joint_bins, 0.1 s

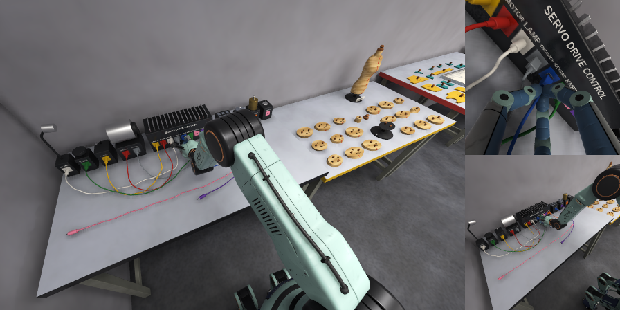R joints -13 54 89 10 -42 62, 735 159 48, 93 11 -34, 23 -91 33, 2, tips 0 -9 147, 7 4 146, -8 5 147. Torso joints 255. Base. Camera 46 181 681, 62 -24 -75, -37 -93 0

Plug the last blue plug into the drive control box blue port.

128 129 127 129 126 127 0 128 129 128 128 128 128 129 127 127 128 128 128 128
